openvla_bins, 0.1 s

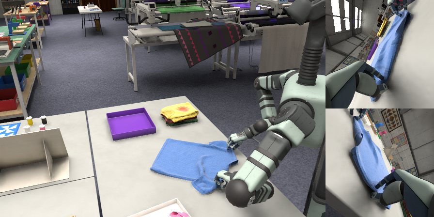R 374 221 1530, -31 77 55, -94 -17 -29, 5, tips 13 27 104, 13 52 105, 6 36 61, -8 33 55. L 257 353 1268, -31 77 55, 51 63 -59, 5, tips 13 -27 104, 13 -53 105, 6 -37 59, -8 -33 54. Base. Camera 893, -3 -90 -44

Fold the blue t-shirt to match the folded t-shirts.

129 128 127 124 128 121 24 128 128 128 128 127 128 128 128 129 128 128 128 130 128 128 125 135 122 31 129 127 128 129 129 128 128 128 128 128 128 128 128 128 128
